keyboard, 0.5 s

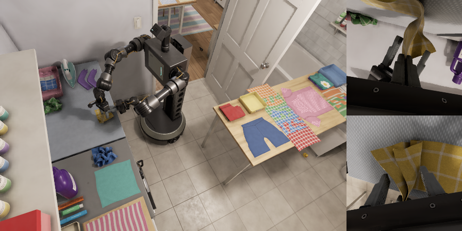R -415 1320 866, 6 97 -24, -75 20 64, 58. L -383 1299 892, -91 21 -37, 38 0 -93, 2. Base. Camera 2238, 8 83 56, 100 -9 0

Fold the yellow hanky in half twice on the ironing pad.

R> a6 f7 w4 e7 l1 x10
